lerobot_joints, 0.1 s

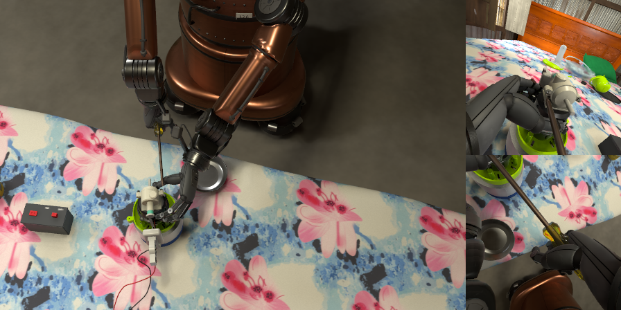R joints -14 74 -14 64 -2 47 79, 569 -24 132, -24 62 -75, 27 -69 -67, 0, tips 29 46 96, 17 34 55, 5 33 55, -7 29 51. L joints 10 103 35 33 -31 -20 45, 772 -6 138, 55 -76 -34, -81 -59 -1, 56, tips 12 -4 105, 18 -72 106, 3 -72 105, -11 -75 102. Torso joints 8. Camera 1172 264 1273, -44 -11 -89, -25 97 1
{"right_j1.pos": -13.7, "right_j2.pos": 73.6, "right_j3.pos": -14.2, "right_j4.pos": 64.3, "right_j5.pos": -2.1, "right_j6.pos": 46.8, "right_j7.pos": 79.5, "right_grip.pos": 0, "right_thumb_x.pos": 28.9, "right_thumb_y.pos": 46.0, "right_thumb_z.pos": 96.2, "right_index_x.pos": 17.2, "right_index_y.pos": 33.6, "right_index_z.pos": 55.1, "right_middle_x.pos": 5.3, "right_middle_y.pos": 33.2, "right_middle_z.pos": 55.1, "right_ring_x.pos": -7.3, "right_ring_y.pos": 28.8, "right_ring_z.pos": 50.7, "left_j1.pos": 10.0, "left_j2.pos": 103.5, "left_j3.pos": 34.9, "left_j4.pos": 33.5, "left_j5.pos": -31.3, "left_j6.pos": -19.9, "left_j7.pos": 44.6, "left_grip.pos": 69, "left_thumb_x.pos": 12.2, "left_thumb_y.pos": -3.6, "left_thumb_z.pos": 104.6, "left_index_x.pos": 17.8, "left_index_y.pos": -71.8, "left_index_z.pos": 105.5, "left_middle_x.pos": 3.4, "left_middle_y.pos": -72.4, "left_middle_z.pos": 105.4, "left_ring_x.pos": -10.8, "left_ring_y.pos": -75.3, "left_ring_z.pos": 102.1, "t1.pos": 7.9}

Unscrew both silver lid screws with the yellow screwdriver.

{"right_j1.pos": -5.7, "right_j2.pos": 73.9, "right_j3.pos": -6.0, "right_j4.pos": 60.4, "right_j5.pos": 2.8, "right_j6.pos": 52.5, "right_j7.pos": 71.6, "right_grip.pos": 0, "right_thumb_x.pos": 28.8, "right_thumb_y.pos": 47.9, "right_thumb_z.pos": 96.1, "right_index_x.pos": 18.0, "right_index_y.pos": 36.2, "right_index_z.pos": 50.1, "right_middle_x.pos": 5.7, "right_middle_y.pos": 35.2, "right_middle_z.pos": 49.5, "right_ring_x.pos": -7.6, "right_ring_y.pos": 32.6, "right_ring_z.pos": 48.1, "left_j1.pos": 10.0, "left_j2.pos": 103.4, "left_j3.pos": 34.9, "left_j4.pos": 33.6, "left_j5.pos": -31.0, "left_j6.pos": -19.9, "left_j7.pos": 44.5, "left_grip.pos": 51, "left_thumb_x.pos": 14.8, "left_thumb_y.pos": -36.5, "left_thumb_z.pos": 99.5, "left_index_x.pos": 17.1, "left_index_y.pos": -51.0, "left_index_z.pos": 102.6, "left_middle_x.pos": 3.7, "left_middle_y.pos": -61.4, "left_middle_z.pos": 103.5, "left_ring_x.pos": -10.6, "left_ring_y.pos": -70.9, "left_ring_z.pos": 102.3, "t1.pos": 7.9}
